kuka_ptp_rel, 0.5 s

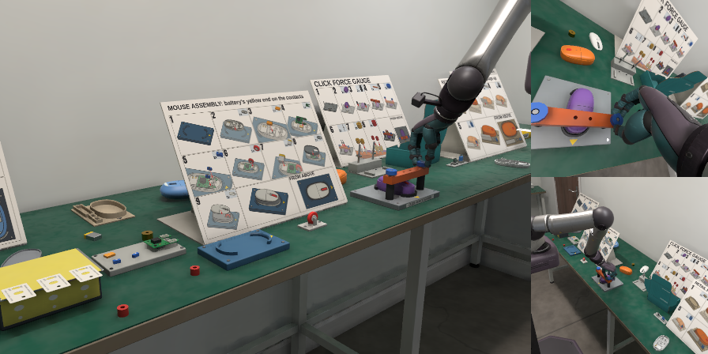R joints 45 76 37 121 27 -56 -46, 457 -61 890, 0 1 -100, 92 -40 0, 15, tips 8 31 123, 26 59 125, 7 62 125, -10 43 56, -22 42 51. Torso joints 871. Base. Camera -227 1056 1187, 73 -63 -27, -65 -76 1

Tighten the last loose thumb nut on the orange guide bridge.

PTP_REL {A1 -1.01, A2 0.94, A3 1.19, A4 -0.67, A5 3.63, A6 -3.14, A7 2.56}
GRIP(0.4)
SET_thumb({thumb_x 3.1, thumb_y 0.6, thumb_z -0.4})
SET_middle({middle_x -0.2, middle_y -1.4, middle_z -0.2})
SET_torso({t1 1.0})
